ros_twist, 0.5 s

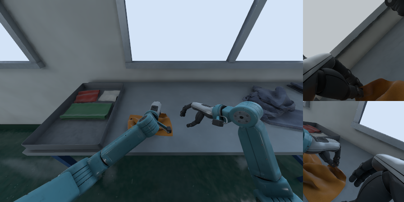R 500 -167 116, 4 43 -90, 95 27 18, 44, tips 15 18 124, 21 76 125, 4 76 125. L 603 -36 59, 49 -9 -87, -85 15 -50, 0, tips 16 -41 126, 23 -50 126, 3 -48 125. Base. Head 0 40. Camera 183 0 499, 77 0 -64, 0 -100 0

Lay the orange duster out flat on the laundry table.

right_twist: {linear: {x: -0.012, y: -0.017, z: -0.007}, angular: {x: 0.07, y: 0.14, z: 0.02}}
right_gripper: {position: 0.044}
right_thumb: {thumb_x: 0.000, thumb_y: 0.000, thumb_z: 0.000}
right_index: {index_x: 0.000, index_y: 0.000, index_z: 0.000}
right_middle: {middle_x: 0.000, middle_y: 0.000, middle_z: 0.000}
left_twist: {linear: {x: -0.020, y: -0.008, z: 0.128}, angular: {x: -0.14, y: 0.12, z: -0.17}}
left_gripper: {position: 0.000}
left_thumb: {thumb_x: 0.000, thumb_y: 0.000, thumb_z: 0.000}
left_index: {index_x: 0.000, index_y: 0.000, index_z: 0.000}
left_middle: {middle_x: 0.000, middle_y: 0.000, middle_z: 0.000}
cmd_vel: {linear: {x: 0.000, y: 0.000}, angular: {z: 0.000}}
head: {pan: 0.00, tilt: 0.00}
